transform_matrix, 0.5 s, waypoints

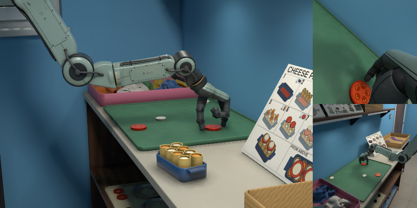R 627 -335 24, 1 0 -100, 95 -31 1, 43, tips 19 13 149, 19 98 150, 8 52 90, -13 48 79. Base. Camera -686 -1455 501, 66 71 -23, 73 -68 -2
matrix: 0.306 0.952 0.013 0.627 0.952 -0.306 -0.003 -0.335 0.001 0.014 -1.000 0.024; gripper: 0.043; thumb: 0.019 0.013 0.149; index: 0.019 0.098 0.150; middle: 0.008 0.052 0.090; ring: -0.013 0.048 0.079
base: 0.000 0.000 0.000

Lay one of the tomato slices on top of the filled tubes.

matrix: 0.307 0.952 0.016 0.627 0.952 -0.307 -0.005 -0.335 0.000 0.017 -1.000 0.023; gripper: 0.031; thumb: 0.019 0.021 0.149; index: 0.019 0.088 0.150; ring: -0.013 0.048 0.080
base: 0.000 0.000 0.001
